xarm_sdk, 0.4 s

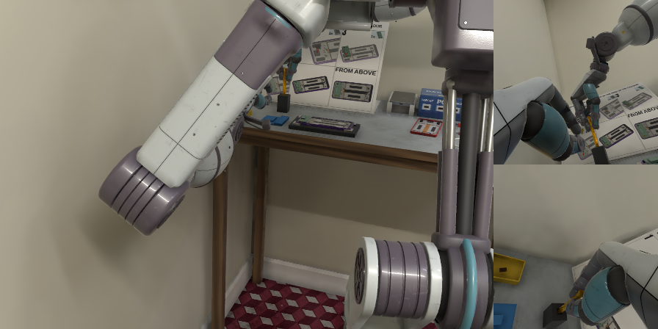R 751 322 934, 4 5 -100, 60 79 6, 0, tips 22 46 154, 26 69 155, 9 56 79. L 609 362 905, 88 -31 -36, -41 -10 -91, 0, tips 22 -45 154, 25 -71 155, 9 -55 93. Base. Camera -817 214 1254, 92 13 -37, 15 -99 3
right.set_servo_cartesian([751.2, 322.2, 933.9, 176.6, 0.1, 142.7])
right.set_gripper_position(0)
right.move_thumb(22.4, 45.8, 153.6)
right.move_index(25.8, 68.9, 155.2)
right.move_middle(9.0, 56.2, 78.8)
left.set_servo_cartesian([608.7, 361.9, 905.3, -111.6, -12.6, -104.7])
left.set_gripper_position(0)
left.move_thumb(22.0, -45.3, 153.7)
left.move_index(24.6, -70.9, 155.0)
left.move_middle(8.6, -54.5, 92.6)
base.move(0.0, 0.0, 0.0)

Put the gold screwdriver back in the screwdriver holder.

right.set_servo_cartesian([751.7, 322.7, 929.9, 176.6, 0.1, 142.7])
right.move_thumb(27.1, 64.9, 147.3)
right.move_index(28.1, 49.8, 147.8)
right.move_middle(9.0, 56.2, 78.7)
left.set_servo_cartesian([608.8, 362.0, 905.1, -111.6, -12.6, -104.7])
left.set_gripper_position(4)
left.move_thumb(21.8, -45.4, 153.7)
left.move_index(24.4, -70.8, 155.6)
left.move_middle(8.6, -55.1, 92.7)
base.move(0.0, 0.1, 0.0)
